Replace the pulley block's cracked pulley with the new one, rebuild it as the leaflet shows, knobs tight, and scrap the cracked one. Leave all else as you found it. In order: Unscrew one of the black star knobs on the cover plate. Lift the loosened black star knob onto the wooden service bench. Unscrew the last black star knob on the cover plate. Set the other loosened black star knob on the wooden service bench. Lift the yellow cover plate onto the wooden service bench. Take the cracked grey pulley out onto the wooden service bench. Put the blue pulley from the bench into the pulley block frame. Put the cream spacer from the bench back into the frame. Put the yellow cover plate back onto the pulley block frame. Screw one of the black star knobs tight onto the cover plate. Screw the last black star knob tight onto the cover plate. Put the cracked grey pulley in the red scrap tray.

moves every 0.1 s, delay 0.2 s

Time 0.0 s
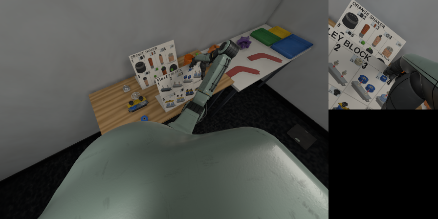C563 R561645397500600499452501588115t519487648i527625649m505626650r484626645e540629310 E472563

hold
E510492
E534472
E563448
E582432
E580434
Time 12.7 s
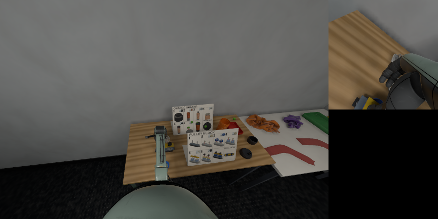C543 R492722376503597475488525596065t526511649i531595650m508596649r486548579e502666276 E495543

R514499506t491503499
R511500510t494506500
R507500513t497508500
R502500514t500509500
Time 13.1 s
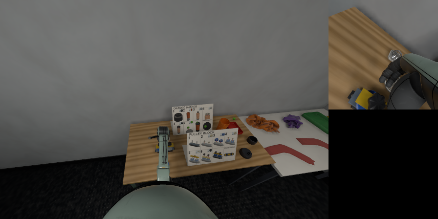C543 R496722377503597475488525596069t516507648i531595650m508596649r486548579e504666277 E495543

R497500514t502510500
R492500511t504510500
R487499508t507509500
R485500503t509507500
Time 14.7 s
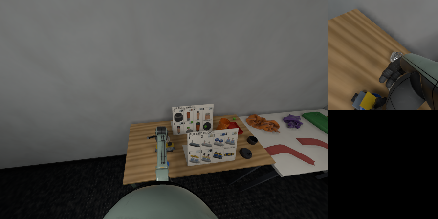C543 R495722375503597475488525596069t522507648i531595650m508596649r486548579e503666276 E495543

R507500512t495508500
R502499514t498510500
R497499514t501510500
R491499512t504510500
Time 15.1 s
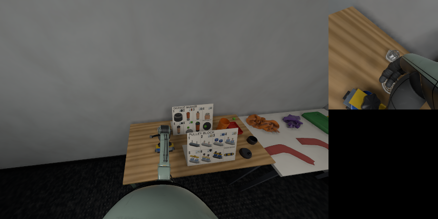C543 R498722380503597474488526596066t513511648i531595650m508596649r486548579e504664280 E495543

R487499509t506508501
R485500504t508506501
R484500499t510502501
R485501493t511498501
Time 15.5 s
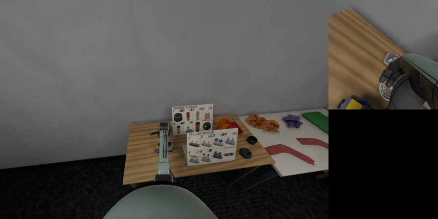C543 R494721384503597475487526596055t512521648i531595650m508596649r486548579e502663284 E495543

R488501487t510494501
R493502484t507491501
R498502482t503488501
R503502483t498486501
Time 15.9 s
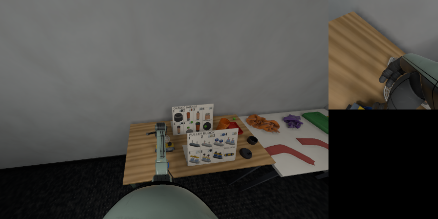C543 R490721381503597475487525596049t524527648i531595650m508596649r486548579e501664280 E495543

R508502485t494486500
R513501490t492489500
R515501495t490493500
R510500498t490498500
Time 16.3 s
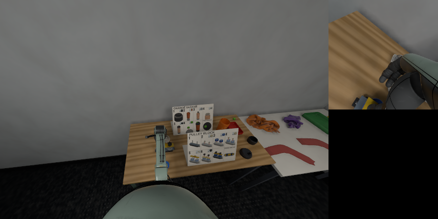C543 R491721376503597475488525596062t528514649i531595650m508596649r486548579e502666276 E495543

Rt492502499
Rt494505499
Rt496506499
Rt497508500
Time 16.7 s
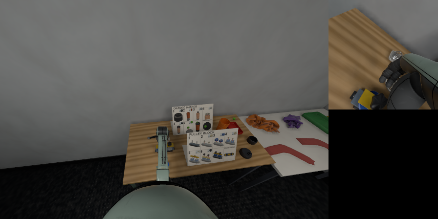C543 R494721375503597475488526596068t519508649i531595650m508596649r486548579e503666275 E495543

Rt498509500
R503499503t499509500
R508499505t500510500
R510499509t500511500
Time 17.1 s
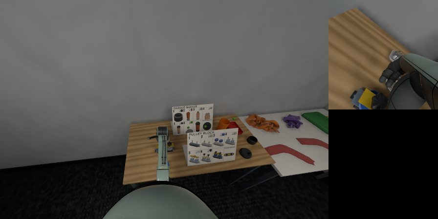C543 R494721375503597475488526596065t517511648i531595650m508596649r486548579e503666275 E495543

R509499513t501511500
R505500515t502512500
R499500515t504511500
R493500514t505509499
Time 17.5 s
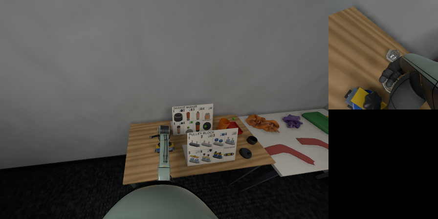C543 R498721379503597475488526596061t515515649i531595650m508596649r486548579e504665279 E495543

R488500511t506506499
R485499506t507503500
R485501500t507499501
R485501496t507496501
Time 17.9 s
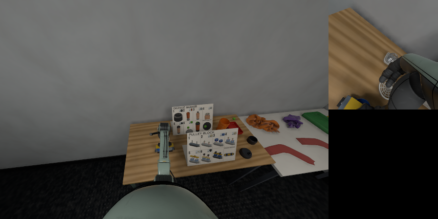C543 R494721383503597474487526596050t516526647i531595650m508596649r486548579e503663283 E495543

R487501491t506492501
R488499491t505490501
R488495496t502487501
R490489500500501500500t499488501
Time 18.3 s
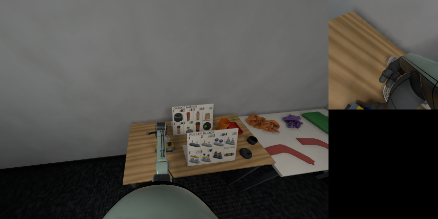C543 R490721382503597475488526596049t523527648i531595650m508596649r486548579e501663282 E495543

R495483500501504500500t497494500
R500485497502510499500t496505500i500497500m500497500
R503491493502518498500i500495500m500496500
R505496491503524497500i500495500m501496500
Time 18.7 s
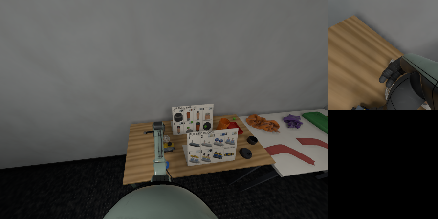C543 R487715382502597476492524597062t522514649i531595650m508596649r486548579e500664281 E495543

R506498491504528497500i500499500m501500500
R506499490505530497500t500511498i499495499m500495499r500500498
R506498490505531496500t500501500i500499500m500498501r500500501
R506498490504531496500t500505500i500496500m500497500r501500500
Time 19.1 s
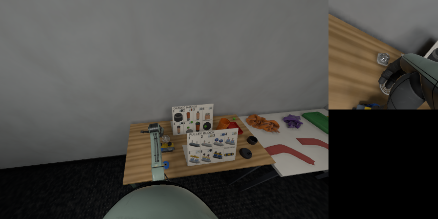C543 R489713378497598483536517592048t520523648i531590650m508591649r486548579e498666275 E495543

R506499490504531496500t500496501i501501501m500501501r500500501
R506499489504531496500i500501500
R505499490504531496500
R505498491504530497500
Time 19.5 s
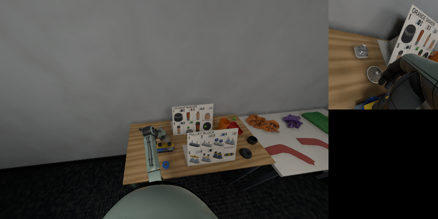C543 R491713375496599491571510570045t520525649i531588650m508589650r487548579e495667273 E495543

R505498492503528497500
R505499493502523497500
R503500494502517498500
R502500497501510499500
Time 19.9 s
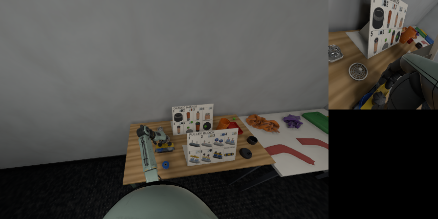C543 R494712371498600499594503533048t520523649i531589650m508590650r486548579e493665276 E495543

R501499499500504499500
hold
hold
R499507499499504500500
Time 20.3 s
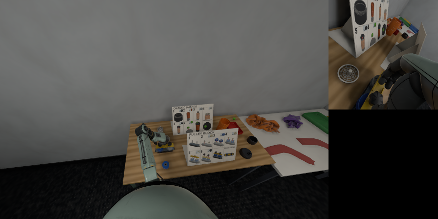C543 R495712370499600501598500521048t520523649i531589650m508590650r486548579e492665278 E495543

R499513498499508500500t500501500m500499500
R499515499500506500500i500499500
R499514501500503500500
R500508500
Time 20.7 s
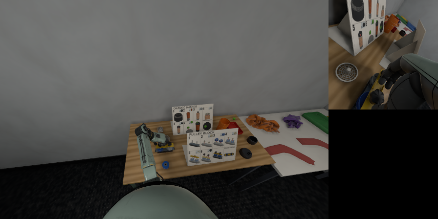C543 R495715370500600500599500514047t520523649i531589650m508589650r486548579e491664279 E495543

R500502500
hold
Rt500502500i500498500m500498500
Rt500505500i500495500m500494500
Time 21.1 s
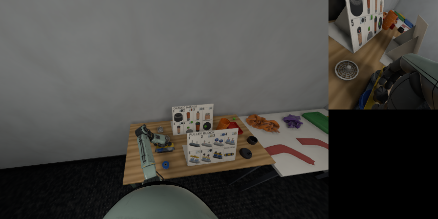C543 R494718370500600500599500512046t520523649i531589650m508589650r486548579e491664280 E495543

Rt500508500i500492500m500491500
Rt499510500i500490500m500490500
Rt499510500i500495500m500494500
Rt500501499i500500499m500498499
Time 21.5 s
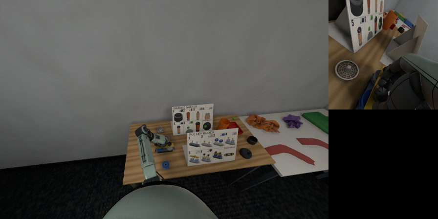C543 R494718370500600500599500512032t520530649i531581650m508581650r486548579e491664280 E495543

Rt501510497i499496498m500495497r500500499
Rt502519494i499491497m499490495r500500496
R500500499500498500500t502525492i499488497m499487495
R500500500500482500500r500500496
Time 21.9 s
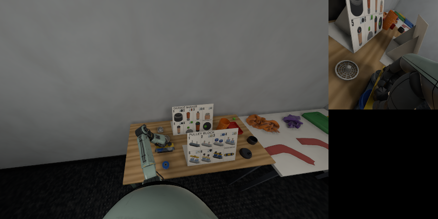C543 R494718370500600500599500512029t520531649i531580649m508580650r486548578e491664280 E495543

R501500500500466501500i498488497r500500497
R501499499500460501500r500500497
R500499499501460500500r500501497
R500499500501462500500
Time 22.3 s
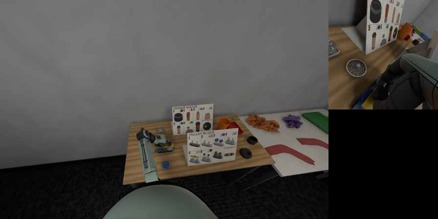C543 R494718370499600499586502551028t521532648i531580649m507579649r486548573e496668269 E495543

R500499500501465500500r500501497
R500499500501467501500
R500499500500468501500t500524493r500501497
R501499500500469500500
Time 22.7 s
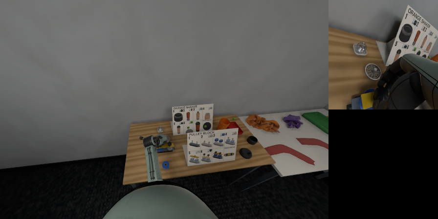C543 R494718369500600499547501588028t521532648i530580649m507579649r486550570e501671257 E495543

R501499500501471500500
R501500499501472501500r500501499
R501500499500472501500
R501500500500472501500
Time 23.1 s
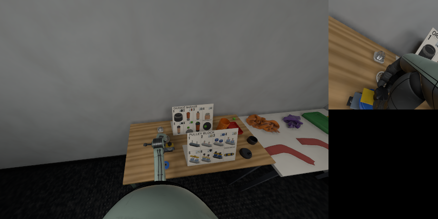C543 R495718369500600499498501600028t520532648i531580649m507579650r486551567e503671254 E495543

R501500500500472500500
R500500500500471500500
R500499500499470501500
R501499500499468501500
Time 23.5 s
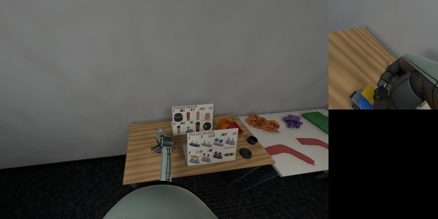C543 R495718369501600499456501590028t520532648i531580649m507579650r486551567e505670258 E495543

R501500500500466500500
R500500500500465500500
R500496500499476501500
R501491500499491501500
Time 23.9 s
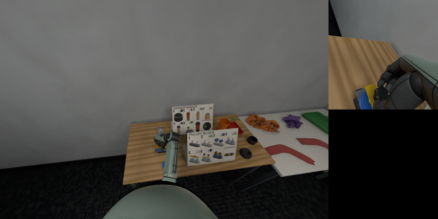C543 R495718369501600500421501561028t520532648i531580649m507579650r486551567e508668269 E495543

R500492499499498500500
hold
hold
hold
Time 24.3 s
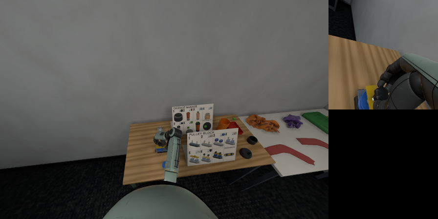C543 R495716369501600499416501555028t520532648i531580649m507579650r486551567e509667273 E495543

R500490500
R498480497
R493484490
R486496481
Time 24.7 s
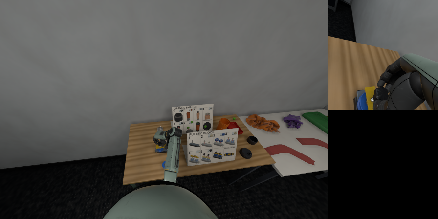C543 R494710368501600500416501555028t520532648i531579649m507579650r486551567e508667272 E495543

R478507471
R472515464
R471520464
R475524469
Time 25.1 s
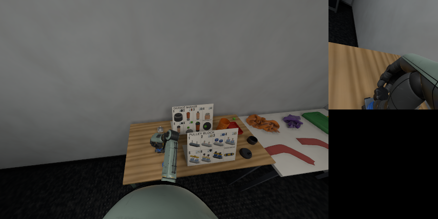C543 R486713357501600499416501555028t520532648i531579649m507579650r486551567e505670260 E495543

R484534480500499501500
R493541490
R498540496
R500533499500500500500t500523493
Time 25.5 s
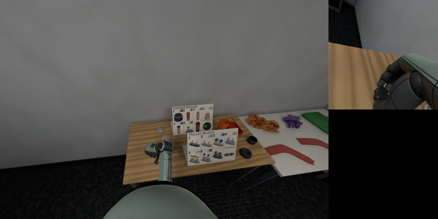C543 R478730347501600499416501554028t520532648i531579649m507579650r486551567e504671250 E495543

R500523500
R500514500t500518495i499491498m500491497
R500507500t500506499i500497499m500497499
Rt501500500i500501500m500500499
